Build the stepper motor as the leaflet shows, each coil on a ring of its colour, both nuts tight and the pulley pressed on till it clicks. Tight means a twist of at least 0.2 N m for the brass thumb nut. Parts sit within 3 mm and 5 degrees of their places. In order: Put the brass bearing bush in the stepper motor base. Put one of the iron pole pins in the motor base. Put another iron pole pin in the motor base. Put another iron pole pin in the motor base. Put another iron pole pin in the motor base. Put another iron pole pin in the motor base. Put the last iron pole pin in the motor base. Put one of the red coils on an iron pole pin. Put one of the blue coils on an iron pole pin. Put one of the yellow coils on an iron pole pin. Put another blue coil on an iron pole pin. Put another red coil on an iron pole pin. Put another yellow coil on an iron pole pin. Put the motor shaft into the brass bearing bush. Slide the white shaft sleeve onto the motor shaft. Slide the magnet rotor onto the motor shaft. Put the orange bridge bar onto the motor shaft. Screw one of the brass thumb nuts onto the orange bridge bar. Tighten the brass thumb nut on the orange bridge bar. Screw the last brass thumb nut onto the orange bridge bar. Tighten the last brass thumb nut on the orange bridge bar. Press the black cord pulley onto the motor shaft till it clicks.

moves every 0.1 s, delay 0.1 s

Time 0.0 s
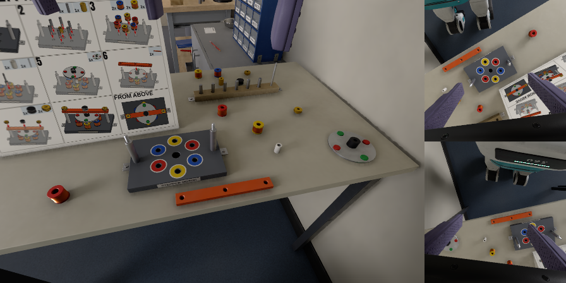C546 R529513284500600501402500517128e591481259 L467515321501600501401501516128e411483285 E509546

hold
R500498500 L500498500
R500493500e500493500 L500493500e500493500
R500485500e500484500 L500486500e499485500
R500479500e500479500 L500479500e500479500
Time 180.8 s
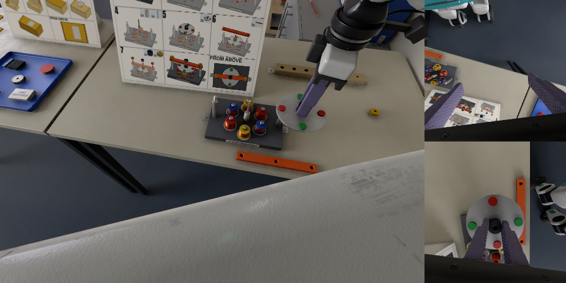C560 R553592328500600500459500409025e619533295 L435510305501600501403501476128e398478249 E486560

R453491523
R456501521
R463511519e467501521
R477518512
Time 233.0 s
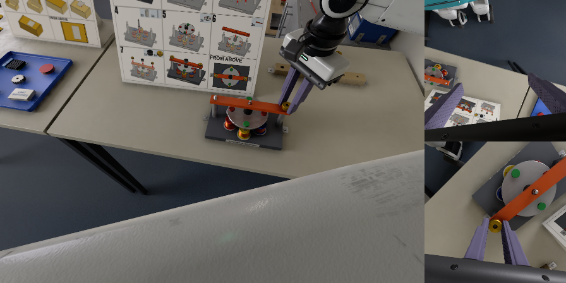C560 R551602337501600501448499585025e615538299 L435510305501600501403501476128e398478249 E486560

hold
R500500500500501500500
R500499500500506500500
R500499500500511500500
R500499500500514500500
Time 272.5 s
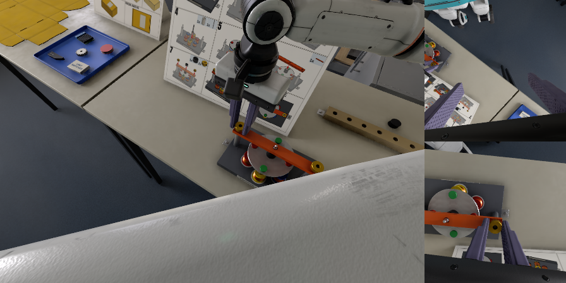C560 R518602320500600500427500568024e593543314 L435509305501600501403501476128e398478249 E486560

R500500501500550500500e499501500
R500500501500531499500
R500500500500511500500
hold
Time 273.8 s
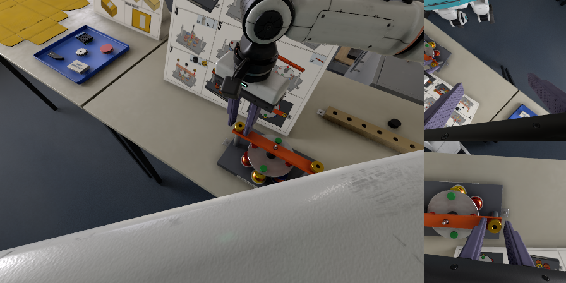C560 R517602320500600501416500555034e592543314 L435509305501600501403501476128e398478249 E486560

R500500500500446500500
R500500500500446500500e499495501
R500500500500446500500
R500500500500446500500
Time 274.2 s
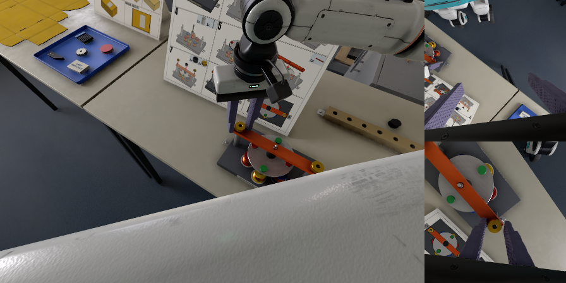C560 R518602320499600500403499476034e592542314 L435509305501600501403501476128e398478249 E486560

R500500500500446500500
R500500500500446500500
R500500500500446500500e501496500
R500500500500446500500
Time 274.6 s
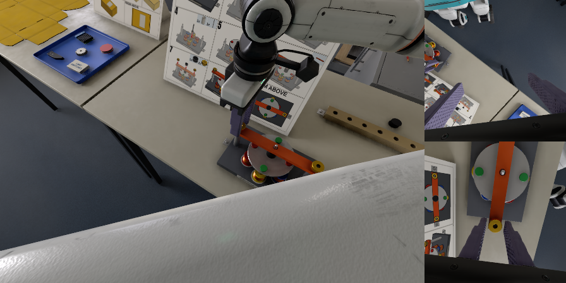C560 R518602320499600500452499412034e592541314 L435509305501600501403501476128e399478249 E486560

R500500500500446500500
R500500500500446500500
R500500500500446501500
R500500500500446501500
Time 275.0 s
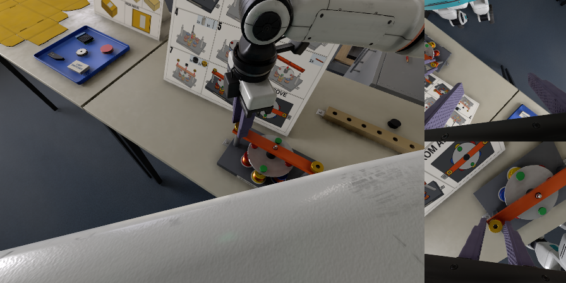C560 R518602320500600499532499405034e592541315 L435509305501600501403501476128e398478249 E486560

R500500500501446500500e500495500
R500500501501446500500
R500500501500446500500
R500501500500446500500
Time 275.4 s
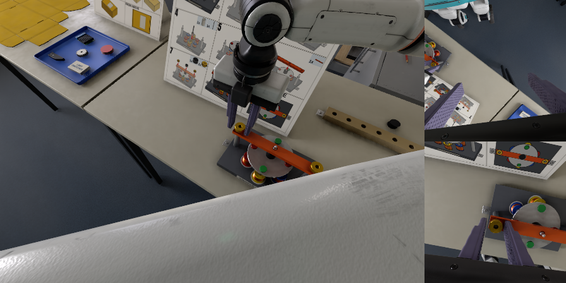C560 R518603320500600499591500459034e593540314 L435510305501600501403501476128e398478249 E486560

R500500500500446500500
R500500500500446500500
R500500500500446500500
R500500500500445500465e502497500
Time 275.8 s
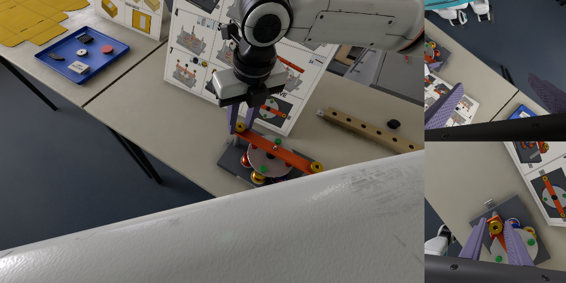C560 R518603321501600499592499539034e593540314 L435510305501600501403501476128e398479249 E486560

R500500500500445500500
R500499500500450500500
R500499499500469500500
R500500500
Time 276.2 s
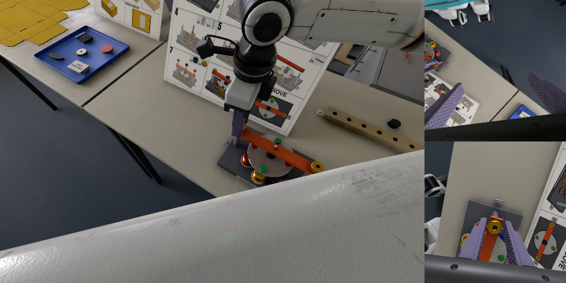C560 R518603320501600500535499594034e593539315 L435509305501600501403501476128e398478249 E486560

hold
R500500500499500500500
hold
hold
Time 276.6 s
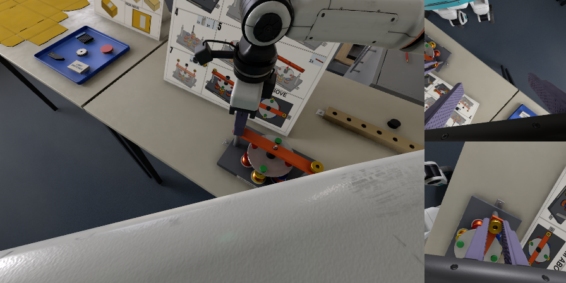C560 R518602320501600500526499597024e593539315 L435509305501600501403501476128e398478249 E486560

R500500500500523500500
R500500500500546500500e501499500
R500500500500554500500
R500500500500554500500
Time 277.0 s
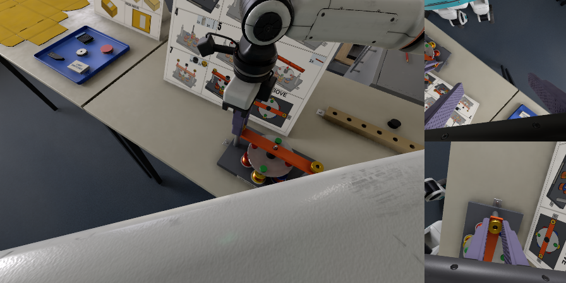C560 R518602320501600500557500582024e593539315 L435509305501600501403501476128e398478249 E486560

R500500500500554500500
R500500500500554500500e500499500
R500500499500554500500
R499500499500554500500
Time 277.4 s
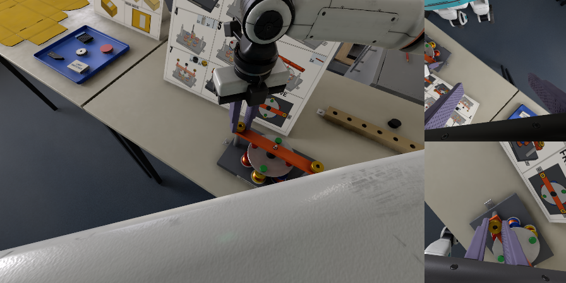C560 R518602321501600499599500514024e593539314 L435509305501600501403501476128e398478249 E486560

R499500499500554500500
R499501499500554500500
R499501499500554500500e500500500
R499501499500554500500
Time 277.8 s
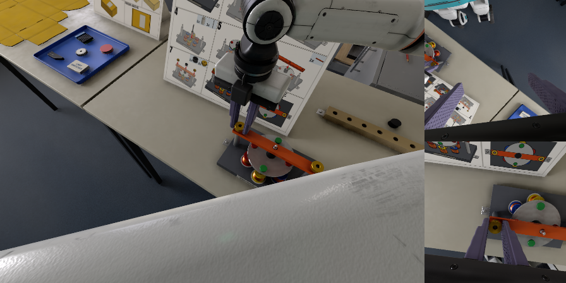C560 R518602320500600499577500437024e593540314 L435509305501600501403501476128e398478249 E486560

R499501499500554500500
R498501500500554500500
R498501500500554500500
R498501500500554501500e499501500
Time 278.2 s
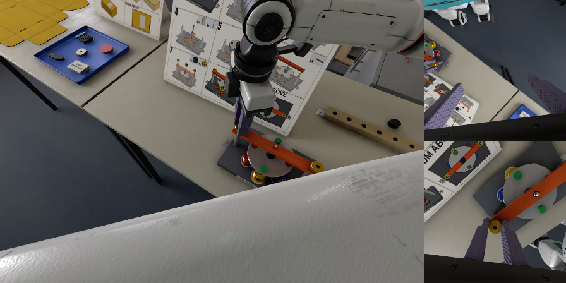C560 R519602320500600500506500400024e593541314 L435509305501600501403501476128e398478249 E486560

R498501500500555501500
R498501501500555500500
R499501501500554500500
R499501501500554501500e501501499
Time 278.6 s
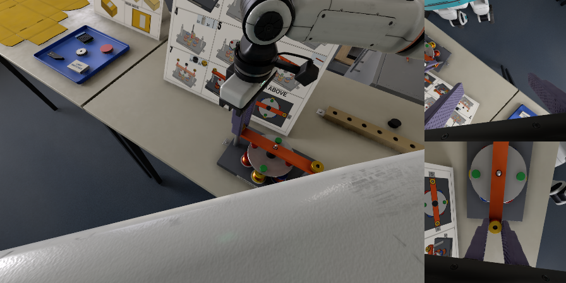C560 R518602319500600500430500429024e592542314 L435509305501600501403501476128e398478249 E486560

R499501502501554501500
R499501502501554500500
R499501502500554500500
R499501502500554500500
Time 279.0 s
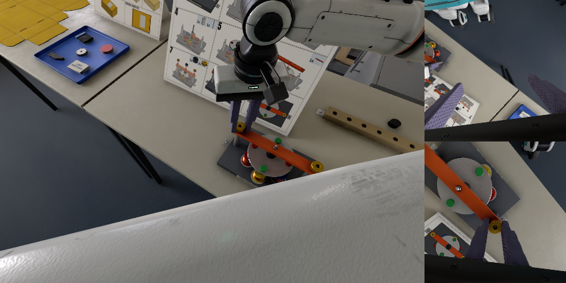C560 R518602319500600500400500502024e592543314 L435509305501600501403501476128e398478249 E486560

R499501502501555500500e501500500
R499501502501555500515
R500501502500554500511
R500501502500550500500
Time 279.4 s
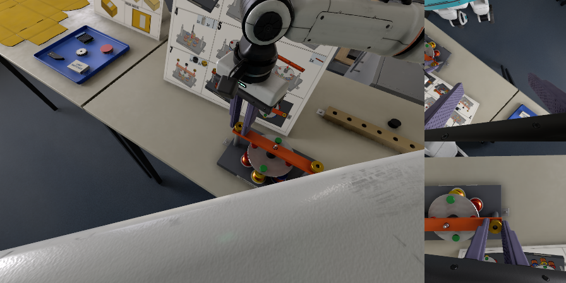C560 R517602320500600500434500576024e592543314 L435509305501600501403501476128e398478249 E486560

R500501502501532500500
hold
R500500500
hold
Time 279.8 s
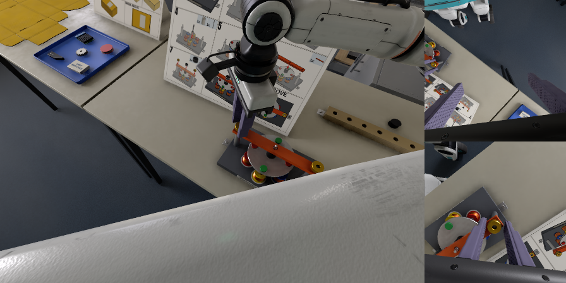C560 R517603320500600501478499597035e592545314 L435509305501600501403501476128e398478249 E486560

hold
hold
R500500500500477500500
R500500500500455500500e499494501
R500500500500447500500
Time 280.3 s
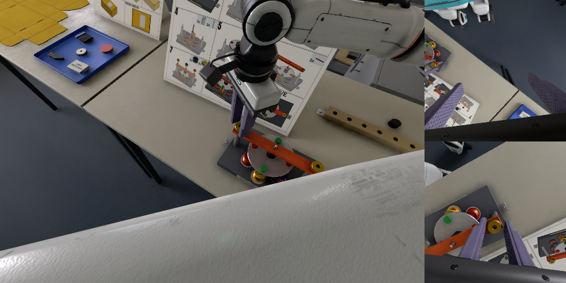C560 R517602320500600501455499589035e592544314 L435509305501600501403501476128e398478249 E486560

R500500500500447500500
R500500500500446500500
R500500500500446499500
R500500500500447499500
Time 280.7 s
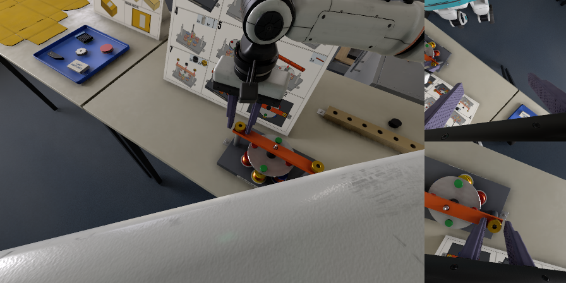C560 R518602320499600501404499528035e593543314 L435509305501600501403501476128e399478249 E486560

R500500500500447500500e501496500
R500499500500446500500
R501499500500446500500
R500500500500446500500
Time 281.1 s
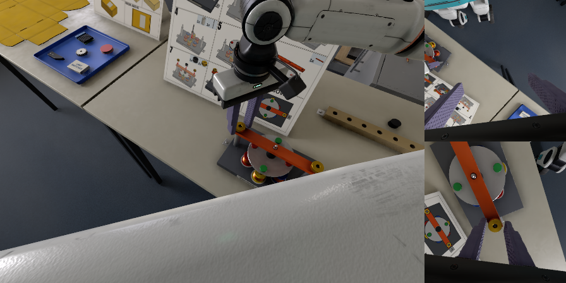C560 R518602320499600501414500449035e592542314 L435509305501600501403501476128e398478249 E486560

R500501500500447500500
R500501500500447500500e501496500
R500500500500446500500
R500499500500446500500
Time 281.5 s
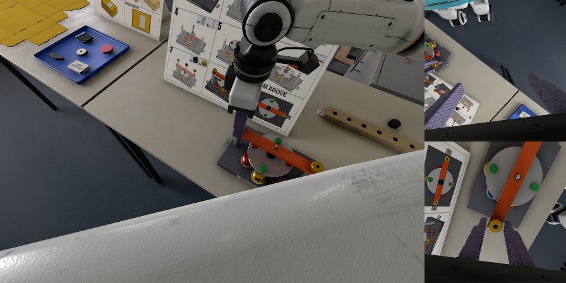C560 R518603320499600500478499402035e593542314 L435509305501600501403501476128e398478249 E486560

R500499500500446500500
R500500500500447500500
R500500500500447500500
R500500500500446500500e499495501
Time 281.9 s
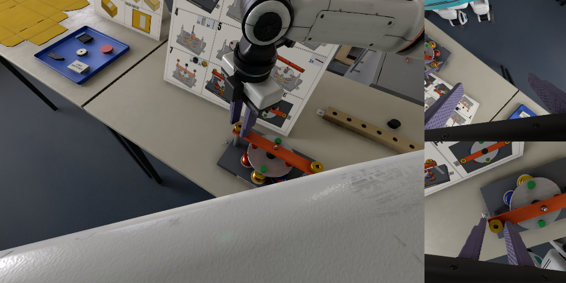C560 R518603320500600499556499417035e593541314 L435510305501600501403501476128e398478249 E486560

R500500500500446500500
R500500500500446500500
R500499500500447501500
R500499500500447501500
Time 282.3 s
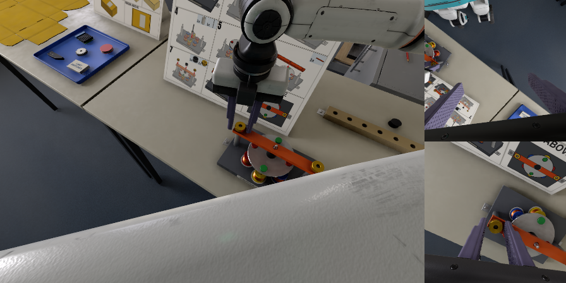C560 R518602320501600499599499485035e592539315 L435509305501600501403501476128e399478249 E486560

R500500500500446500500e502496500
R500500500500446500500
R500499500500447500465
R501500500500447500500
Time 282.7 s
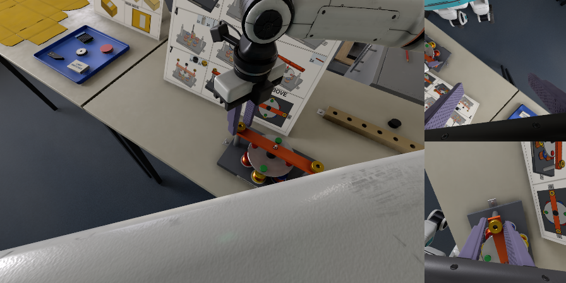C560 R518602320501600499579499562035e593538315 L435509305501600501403501476128e399478249 E486560

R500501500500450501500
R500500500500469501500
R500500500500489500500
hold
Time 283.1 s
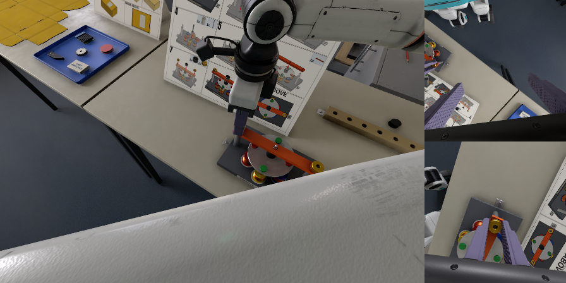C560 R518602320500600500532500595024e593539314 L435509305501600501403501476128e398478249 E486560

hold
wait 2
R500500501500523500500
R500500501500546500500e500498500
R500500501500553500500
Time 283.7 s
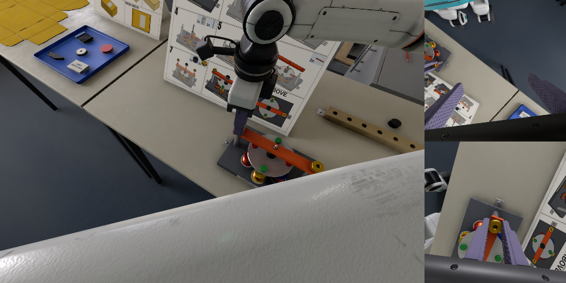C560 R518602320501600500544500590024e593539314 L435509305501600501403501476128e398478249 E486560

R500500501500553500500
R500500501500554499500
R500500500500554499500
R500500500500554500500e500499500
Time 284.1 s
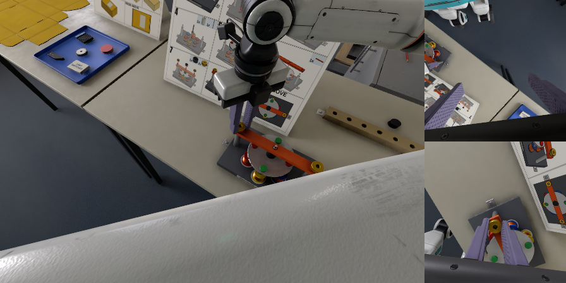C560 R518602321501600499596500530024e593540314 L435509305501600501403501476128e398478249 E486560

R500500500500554500500
R499500500500554500500
R499500501500554500500
R499500500500553500500
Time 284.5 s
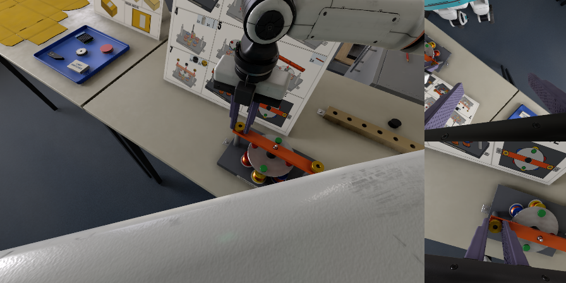C560 R518602320500600499587500450024e593540314 L435509305501600501403501476128e398478249 E486560

R499500500500553500500e500499500
R499500500500554500500
R499500501500554500500
R499500501500554500500
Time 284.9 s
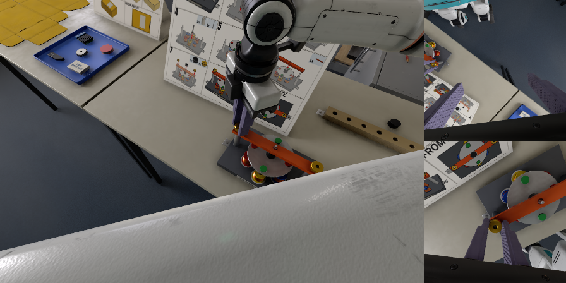C560 R519603320499600499523500403024e593541314 L435509305501600501403501476128e398478249 E486560

R499500501500554500500
R499500501500554500500e497499501
R499500501500553500500
R499500501500553500500
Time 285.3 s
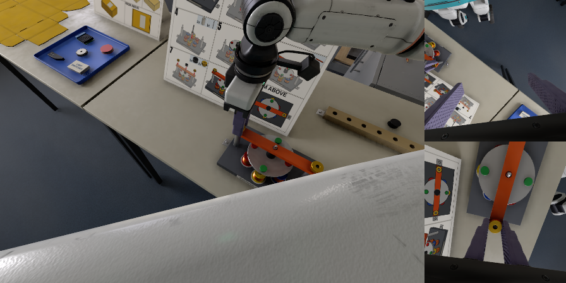C560 R518602320499600500444500417024e593541314 L435509305501600501403501476128e398478249 E486560

R499500501500554500500
R499500501500554500500
R499500501500554500500e500501500
R499500501500554500500
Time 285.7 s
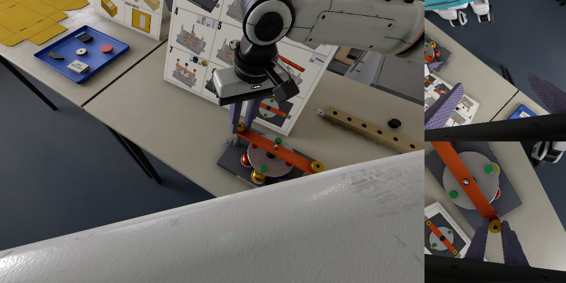C560 R518602319499600500401500483024e593543314 L435509305501600501403501476128e398478249 E486560

R499500501500552500500
R500500499500482500500
hold
hold
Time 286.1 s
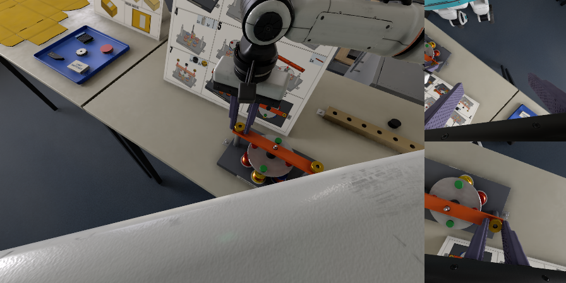C560 R518602320500600501404500527025e592543314 L435509305501600501403501476128e398478249 E486560

hold
hold
R500500500500504500500
R500500500500510500500
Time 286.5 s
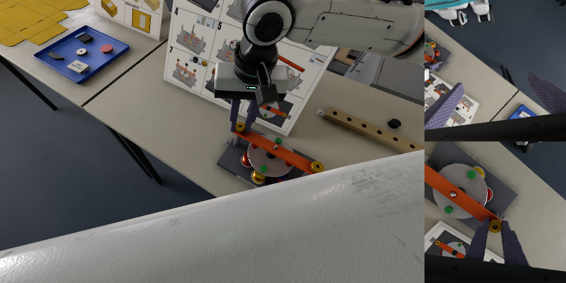C560 R518602319500600501400500508024e593543314 L435509305501600501403501476128e398478249 E486560

R500501500500514500500
R500501500500513500500
R500501500500508500500
R500501500500504500500
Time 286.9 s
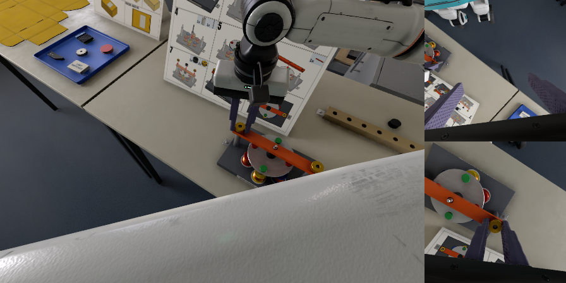C560 R518603320500600501403499523025e593543314 L435509305501600501403501476128e398478249 E486560

hold
hold
R500501500499501500517
hold
